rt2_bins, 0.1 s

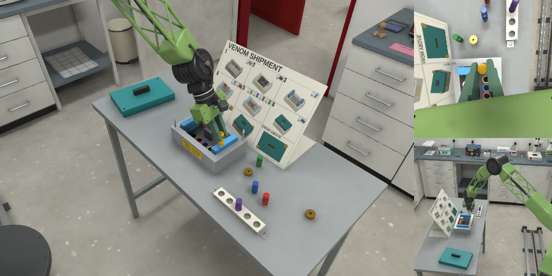R 988 -223 133, 26 -36 -90, -83 -56 -1, 17. Base. Camera 721 -900 818, 22 70 -68, 95 -31 -1

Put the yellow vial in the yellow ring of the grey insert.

0 124 139 121 127 128 118 255 128 128 128
